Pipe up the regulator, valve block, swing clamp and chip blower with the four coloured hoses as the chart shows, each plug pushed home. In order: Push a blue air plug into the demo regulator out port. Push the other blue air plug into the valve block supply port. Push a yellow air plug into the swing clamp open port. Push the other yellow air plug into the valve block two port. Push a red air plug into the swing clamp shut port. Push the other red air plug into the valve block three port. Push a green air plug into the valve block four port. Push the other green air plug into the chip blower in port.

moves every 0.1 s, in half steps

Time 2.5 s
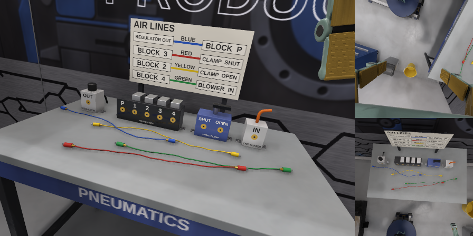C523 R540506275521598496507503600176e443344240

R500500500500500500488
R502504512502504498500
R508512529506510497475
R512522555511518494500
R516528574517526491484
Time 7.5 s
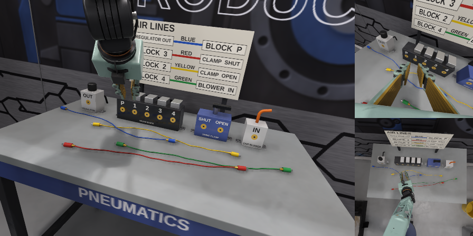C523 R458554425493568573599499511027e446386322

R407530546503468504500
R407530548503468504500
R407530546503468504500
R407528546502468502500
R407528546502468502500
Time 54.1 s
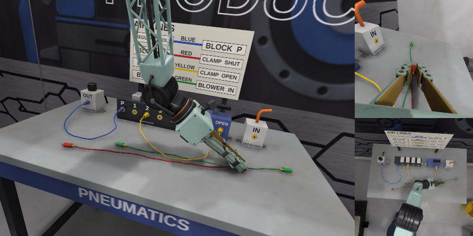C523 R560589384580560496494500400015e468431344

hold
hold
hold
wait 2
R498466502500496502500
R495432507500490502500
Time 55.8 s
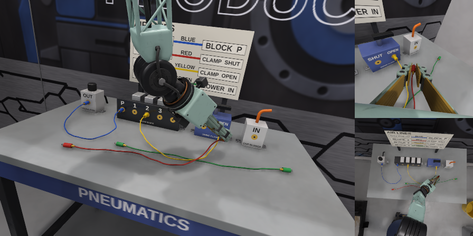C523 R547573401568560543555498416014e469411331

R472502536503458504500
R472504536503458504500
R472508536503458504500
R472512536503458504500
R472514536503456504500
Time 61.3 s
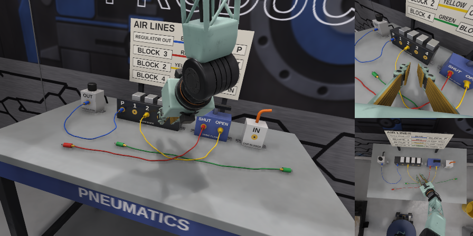C523 R497569411475562574594499533027e487408315

R417502479498458502500
R419502479498460502500
R421502478498460502500
R421502478498460502500
R421502478496460503500
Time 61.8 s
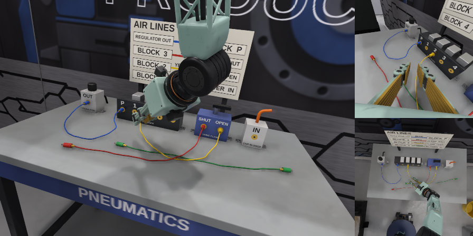C523 R475569406452563560577498564027e484409317

R419502479496460503500
R421502478498460502500
R421502478498460502500
R420504476498460500500
R418510477498460500500
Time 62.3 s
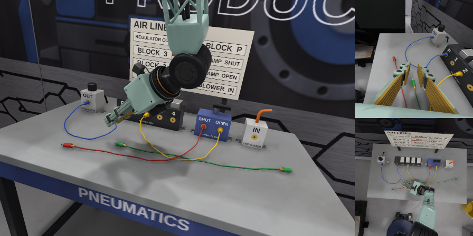C523 R453570400434565539550499586027e478410324

R421518478498460500500
R421524480498460500500
R419528479498460500500
R423532478498462500500
R431530478498464500500
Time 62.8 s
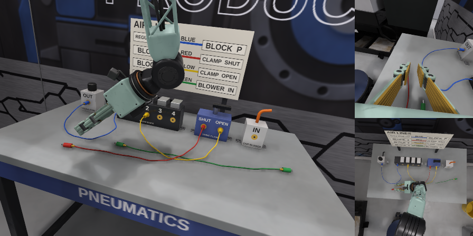C523 R432577394426565513517500599027e468416335

R440524483498466500500
R457518490500474500500
R474512493500482500500
R491504496
hold
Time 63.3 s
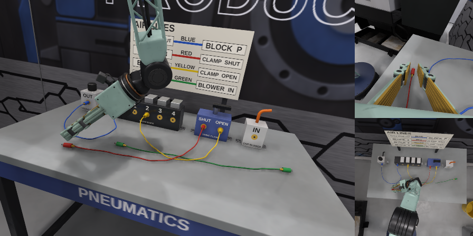C523 R424580392425566500499500600027e461421342

R500500500
hold
hold
hold
R500514498500504500500
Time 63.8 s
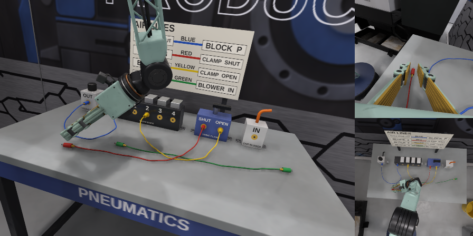C523 R424581392425566500500500600027e461421342

R502530498500508500500
R500538498500508500500
R498534500
R496524501
R498514500
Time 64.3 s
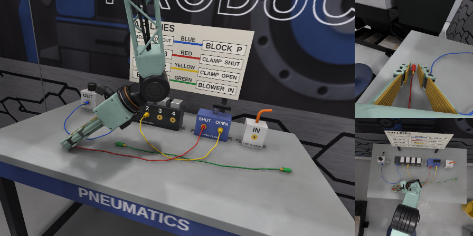C523 R423589391424565503504500600027e463427344

hold
hold
R500500500
R500500500500500500473
hold
hold
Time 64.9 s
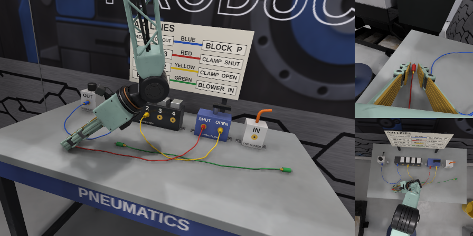C523 R423589391425566503504500600026e463427345

hold
hold
hold
hold
hold
R503466504500504500500
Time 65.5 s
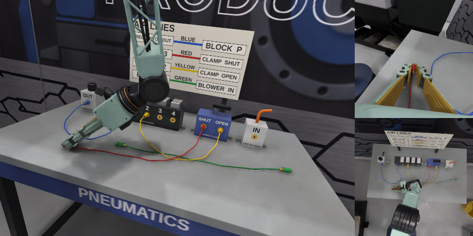C523 R423589391424565503504500600014e463427345

R509434506500510500500
R520428510500520498500
R530446521500528500500
R540464527499534504500
R546478530500536502500
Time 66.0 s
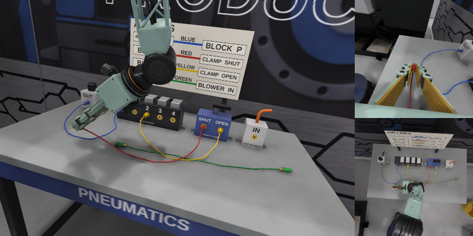C523 R431574397428566521528501596014e464413335

R546492530502538502500
R546498530502538500500
R548500530502538500500
R546500530500540498500
R547500532500540498500
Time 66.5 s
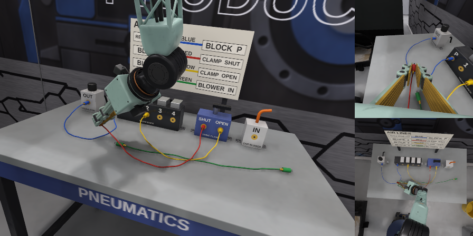C523 R444573405439565545560501580014e470410329

R546500530502538498500
R548500530502538498500
R546500530502540498500
R546500530500540498500
R546500530500540498500
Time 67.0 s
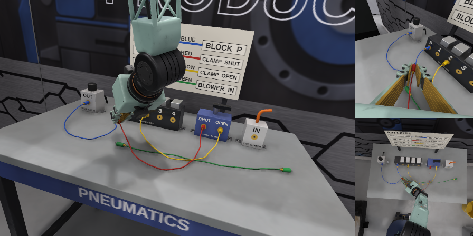C523 R457573413458565563584502554014e470407327

R547500532499538496500
R547500532501538496500
R546502530502540498500
R546504530500540498500
R546508530499540496500
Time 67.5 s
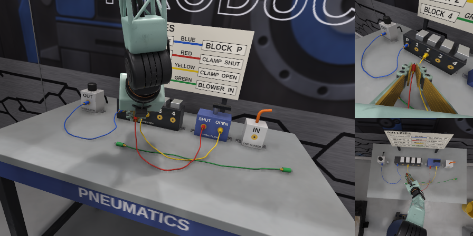C523 R470574421482566573598502522014e467406329

R547510532499540496500
R547514532501540496500
R544516530499540496500
R540514527499540496500
R535512524499538496500
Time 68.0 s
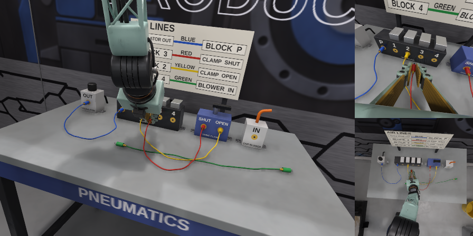C523 R483577429508566575599502488014e460409335

R524510518499530496500
R512506510499520496500
R505502505499512496500
hold
hold
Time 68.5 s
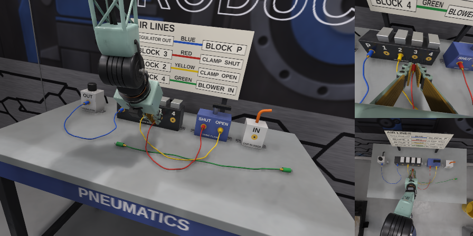C523 R485579431519566573597500475014e455410338

hold
R502498512
R507498525
R508498529
R505498526
